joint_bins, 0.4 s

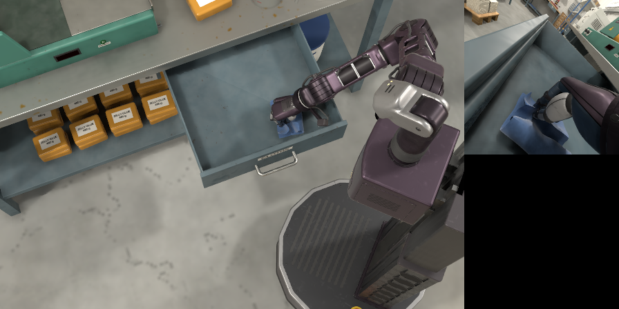R joints 5 52 -51 110 19 -36 27, 353 -158 724, 2 1 -100, 84 54 2, 0, tips 12 31 106, 18 43 106, 3 43 105, -11 38 102, -24 40 92. Torso joints 699. Camera 147 504 2571, 15 -27 -95, -91 -41 -3

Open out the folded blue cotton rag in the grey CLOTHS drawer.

128 131 129 134 129 124 129 0 128 128 128 128 128 128 128 128 128 128 128 128 128 128 128 128
